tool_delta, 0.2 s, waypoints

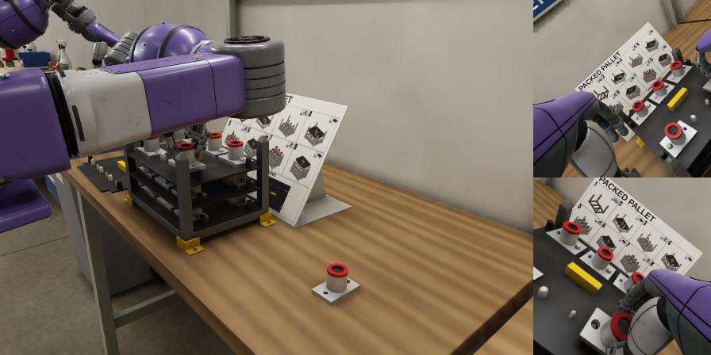R -166 260 825, 0 100 1, 73 -1 68, 28, tips 15 24 125, 24 67 126, 6 66 126, -10 43 56. L -354 144 1012, 1 100 0, -93 1 -37, 50, tips 15 -14 124, 23 -79 126, 6 -79 125, -10 -41 66. Base. Camera 451, 0 36 93, 100 0 0

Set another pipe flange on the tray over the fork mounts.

R500499516500500499484t500506499i499495499m500497499r500500501 L500500500500500500499t500499500i500501500m500501500r500500500
